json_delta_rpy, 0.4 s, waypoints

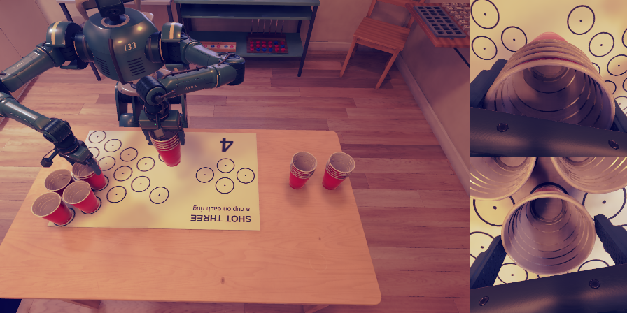R 468 -112 126, 0 0 -100, -35 -94 0, 101. L 473 230 297, 0 0 -100, 1 -100 0, 91. Base. Camera 1020 452 975, -58 0 -81, -1 100 1

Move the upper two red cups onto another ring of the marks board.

{"right": {"position": {"x": 0.0, "y": 0.0, "z": 8.5}, "rotation": {"roll": 0.0, "pitch": 0.0, "yaw": 0.5}}, "left": {"position": {"x": 0.0, "y": 0.7, "z": 0.0}, "rotation": {"roll": -0.1, "pitch": -0.1, "yaw": -0.7}, "grip": 0.81}, "base": {"forward": -0.1, "left": 0.3, "turn_left": 0.0}}
